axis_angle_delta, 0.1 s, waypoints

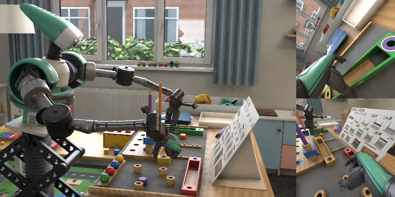R 602 -273 92, -31 44 -84, 81 58 0, 29, tips 15 16 124, 15 77 126, 6 43 74, -10 40 66, -22 39 59. L 587 328 36, -24 1 -97, -4 -100 0, 96, tips 15 11 123, 24 -103 125, 6 -104 126, -10 -40 67, -21 -39 60. Base. Camera 731 -1541 549, -14 97 -19, 99 15 1

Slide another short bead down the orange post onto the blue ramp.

right position: 0.5 -1.0 -2.1; rotation: -0.16 -0.02 0.99 3.7; gripper: 2.8; thumb: 0.0 0.0 0.0; index: 0.0 0.0 0.0; middle: 0.0 0.0 0.0; ring: 0.0 0.0 0.0; little: 0.0 0.0 0.0
left position: 0.0 0.0 -0.4; rotation: -0.33 -0.07 -0.94 0.4; thumb: 0.0 0.0 0.0; index: 0.0 -0.1 0.0; middle: 0.0 0.0 0.0; ring: 0.0 0.0 0.0; little: 0.0 0.0 0.0
base: 0.0 0.0 0.0
